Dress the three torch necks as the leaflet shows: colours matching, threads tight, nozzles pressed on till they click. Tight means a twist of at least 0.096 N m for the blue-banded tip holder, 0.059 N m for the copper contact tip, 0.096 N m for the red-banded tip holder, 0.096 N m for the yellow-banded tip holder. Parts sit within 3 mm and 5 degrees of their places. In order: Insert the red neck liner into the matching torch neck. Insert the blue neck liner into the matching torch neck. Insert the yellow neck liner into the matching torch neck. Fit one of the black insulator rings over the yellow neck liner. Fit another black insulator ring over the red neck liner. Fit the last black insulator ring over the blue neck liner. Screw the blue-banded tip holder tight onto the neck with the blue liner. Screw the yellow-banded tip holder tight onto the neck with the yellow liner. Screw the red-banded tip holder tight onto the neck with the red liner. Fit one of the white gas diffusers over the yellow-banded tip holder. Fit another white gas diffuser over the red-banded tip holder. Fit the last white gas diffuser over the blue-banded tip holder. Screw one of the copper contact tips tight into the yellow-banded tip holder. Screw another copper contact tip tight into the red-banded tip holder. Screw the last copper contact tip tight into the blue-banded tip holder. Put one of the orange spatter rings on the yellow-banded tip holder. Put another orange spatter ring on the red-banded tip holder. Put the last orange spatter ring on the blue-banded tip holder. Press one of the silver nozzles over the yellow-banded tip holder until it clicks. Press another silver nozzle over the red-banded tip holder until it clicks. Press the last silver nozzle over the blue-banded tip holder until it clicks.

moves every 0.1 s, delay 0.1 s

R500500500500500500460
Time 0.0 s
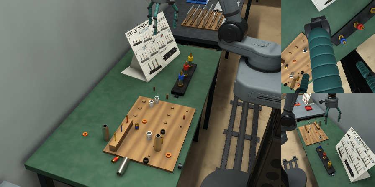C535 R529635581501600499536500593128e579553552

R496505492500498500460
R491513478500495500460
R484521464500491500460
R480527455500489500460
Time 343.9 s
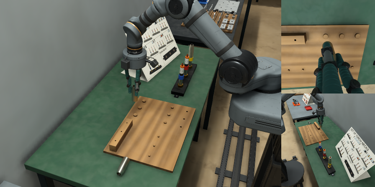C535 R504681522499600499463500593026e544572496

R542484552
R542484551
R542485550e522496526
R543485550
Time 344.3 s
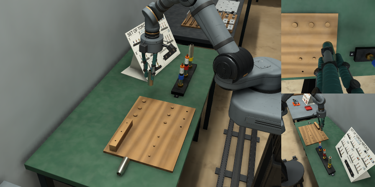C535 R522674545500600499463501593026e554568508

R542484550
R542484551
R541485551
R541485550
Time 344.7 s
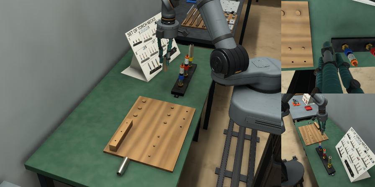C535 R540667567500600499463501593026e563567522

R542485550
R542485550
R541488549
R537494546
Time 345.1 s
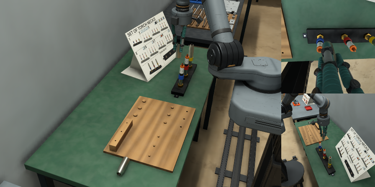C535 R559661589500600499463501593026e573568538

R527507533
R515517518e507514516
R505513507e501512506
Re499504500
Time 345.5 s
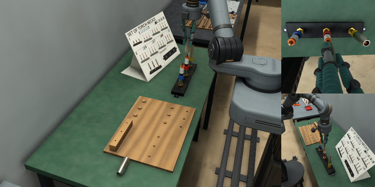C535 R569665602499600498463501593026e577574547

hold
hold
R500504500
R500508500
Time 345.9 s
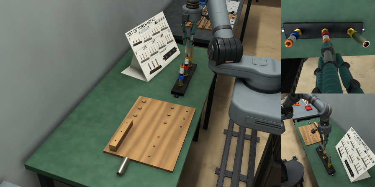C535 R569665602500600499463501593026e577574547

R500509500
R500508500
R500508500
R500509499
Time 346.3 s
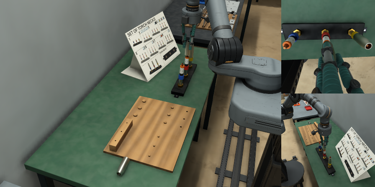C535 R569669602500600499463501593026e577575548

R500509499
R500508500
hold
hold
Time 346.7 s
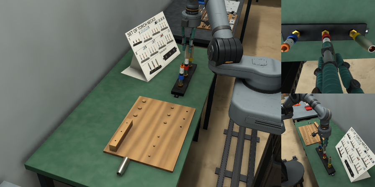C535 R569673602500600499463501593026e576577548

hold
R500500500
R500502500
R500509500
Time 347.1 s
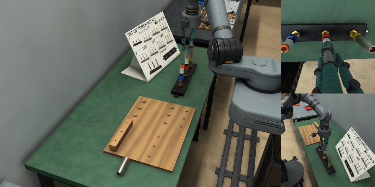C535 R569673602500600499463501593026e576577548

R501516500
R500519500
R500517500
R500514500
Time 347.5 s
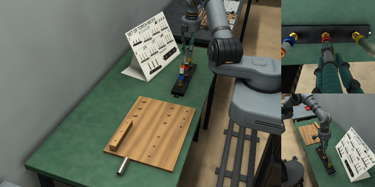C535 R569681602500600499463501593026e576581550

R500509500
R500509500
R500510500
R500510500
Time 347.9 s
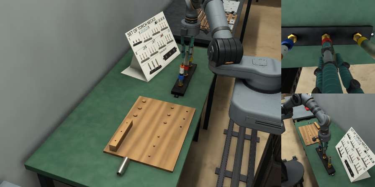C535 R569684602499600499463500593026e576582551

R500512500
R500510500
hold
R500504500
R500502500
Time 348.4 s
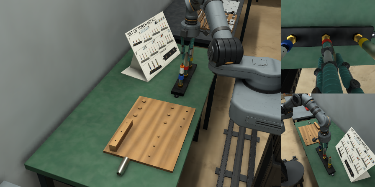C535 R569685602499600500463500593026e576583551

R500500500
R500499500
R500498500
hold
hold
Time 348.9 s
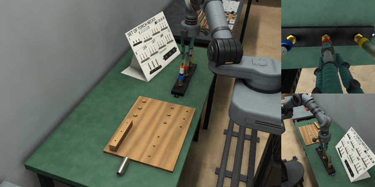C535 R569685602500600499463501593026e576583551

R500499500500500500510
R500500500
hold
hold
hold
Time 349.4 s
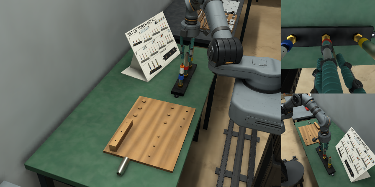C535 R569685602500600499463500593037e576583551

hold
hold
R501483499500500500507
R500464499
R499448498500499500500
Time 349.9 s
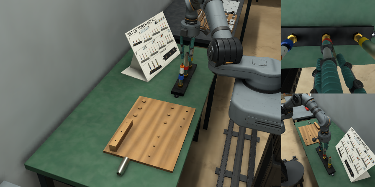C535 R569680602499600500463500593041e576579549

R496443494500496499500
R484463475503486498500
R470489455507475496500e480478443
R462504443509470494500e476483436
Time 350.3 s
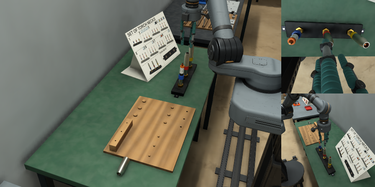C535 R565662595501600503450497586044e573567534

R461509441508469493500e478487439
R464512444507469492500
R466513446507470491500
R465514444507470489500
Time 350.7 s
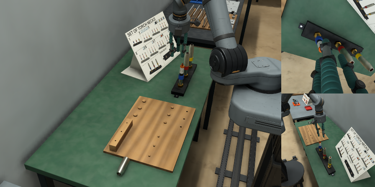C535 R548666570506598518415495553044e564562508

R465515443506471488500
R466515443506471488500
R467517443505471487500
R469518443505472486500
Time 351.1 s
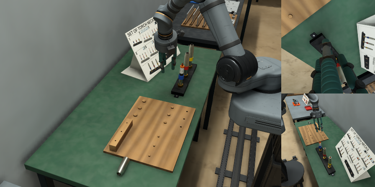C535 R534673545511594532401508511044e554564489

R469519443505473485500e474519457
R470520443505473485500
R472521443504473484500
R473522443504474483500
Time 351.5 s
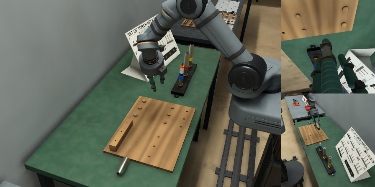C535 R520681520516588546410532471044e542573470

R473524443504475482500
R474524443503476481500
R476525443502477481500e475542454
R477525444502477480500
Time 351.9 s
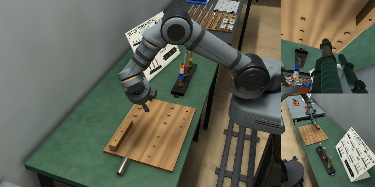C535 R509692495521579558439557445044e528589450

R478524446502478481500
R482520458501483485500
R488515472500489489500
R494507487500495495500
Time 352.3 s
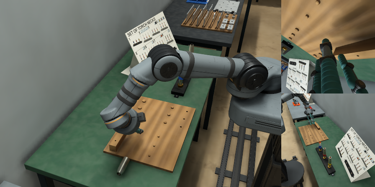C535 R501701474524571566474571434044e522607435

R498502497
hold
hold
hold
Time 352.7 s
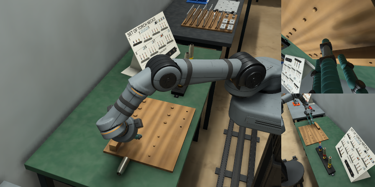C535 R500702472524570567478571433044e522608434

hold
B500504500
B500514500
B500528499
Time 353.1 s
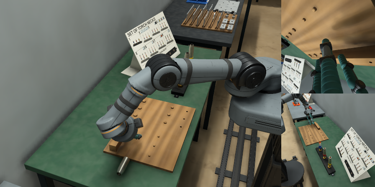C535 R500702471524571567477571433044e521608432

B500541499
B500551500
B500557500
B500559499
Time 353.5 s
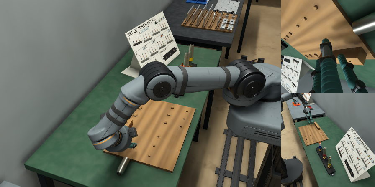C535 R493702453524571567477571433044e514608413

B500556499
B500549499
B500538499
B500524500
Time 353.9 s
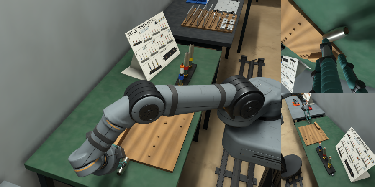C535 R484702431524570567477571434044e505608393

B500510500
hold
hold
hold
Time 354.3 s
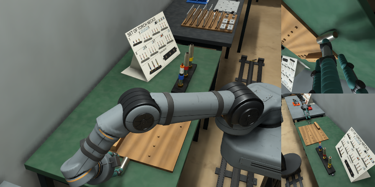C535 R483702428524570567477571434044e505608391

hold
hold
hold
hold
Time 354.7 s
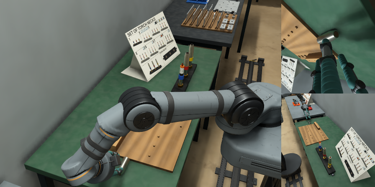C535 R483702428524570567477571433044e505608391

R506506508
R511512515
R512514516
R509513513
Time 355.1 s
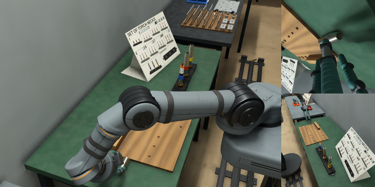C535 R486706432524570567477571434044e504608393

R506512510
R504510507
R502509506500501500500
R502509505
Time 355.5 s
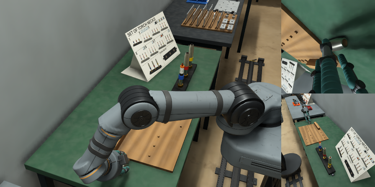C535 R488711436524570567477571434044e503611395

R502510505
R502509505
R501505503
R500502501499500500471
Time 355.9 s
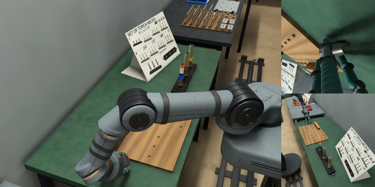C535 R489714438525570567476571434044e503613396

hold
R500500501500500500500
hold
hold
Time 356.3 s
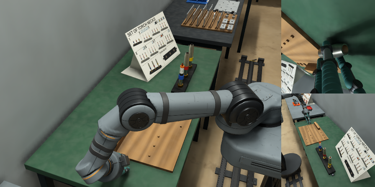C535 R489715439525571566476571433034e502613396

hold
hold
hold
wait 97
R500484498
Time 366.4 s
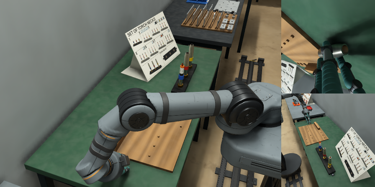C535 R489715439525571566476571433033e502613396

R500467498
R502458503501504503500
R507458513503509506500
R514464527505516512500e513466517
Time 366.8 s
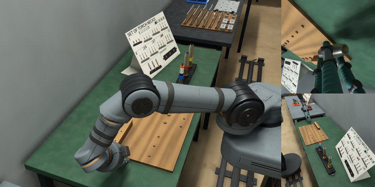C535 R490699440525571566469570436033e506598398

R521471540507524518500e516471525
R527477550509529521500
R529482557511532523500
R529486560512533524500
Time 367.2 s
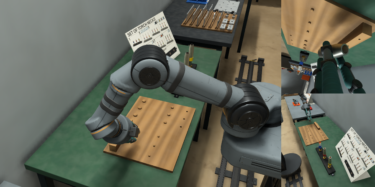C535 R501688461529572563427559466033e512586412

R529487560512533525500
R530486558512533525500
R531486558513533524500e521491537
R530487560513533523500e523495536
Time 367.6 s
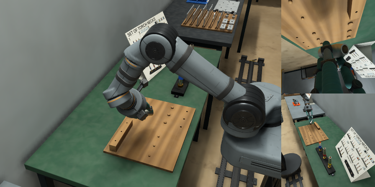C535 R514682487533572561406527518033e521580430

R529487561514534524500e522498536
R529486560515534524500
R529486560515533523500
R529486560515533522500
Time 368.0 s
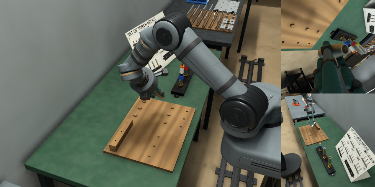C535 R527677514537573558425487565033e530579446

R530486560516533522500
R530487560517532522500
R530486560518532522500
R530486560518532522500
